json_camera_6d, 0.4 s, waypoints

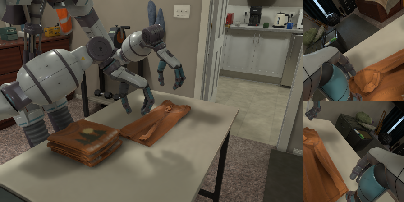R -57 29 897, 3 93 37, 100 -3 0, 32, tips 22 32 153, 30 84 155, 6 85 155. L 85 -82 1174, -5 92 39, -87 -24 43, 50, tips 21 -23 153, 30 -93 155, 6 -93 154. Base. Camera 515, 1 -92 -39
{"right": {"position": [-0.057, 0.029, 0.897], "rotation": [-0.010, -0.368, 0.930, 1.000, -0.028, -0.001], "gripper": 0.032, "thumb": [0.022, 0.032, 0.153], "index": [0.030, 0.084, 0.155], "middle": [0.006, 0.085, 0.155]}, "left": {"position": [0.085, -0.082, 1.174], "rotation": [-0.486, 0.319, -0.814, -0.872, -0.235, 0.429], "gripper": 0.050, "thumb": [0.021, -0.023, 0.153], "index": [0.030, -0.093, 0.155], "middle": [0.006, -0.093, 0.154]}, "base": [0.000, 0.000, 0.000]}

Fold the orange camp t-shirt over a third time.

{"right": {"position": [-0.041, 0.040, 0.896], "rotation": [-0.355, -0.357, 0.864, 0.935, -0.140, 0.326], "gripper": 0.032, "thumb": [0.022, 0.032, 0.153], "index": [0.030, 0.084, 0.155], "middle": [0.006, 0.084, 0.155]}, "left": {"position": [0.096, -0.064, 1.160], "rotation": [-0.433, 0.333, -0.838, -0.884, -0.337, 0.323], "gripper": 0.056, "thumb": [0.021, -0.019, 0.153], "index": [0.030, -0.097, 0.155], "middle": [0.006, -0.097, 0.154]}, "base": [0.000, 0.000, 0.000]}
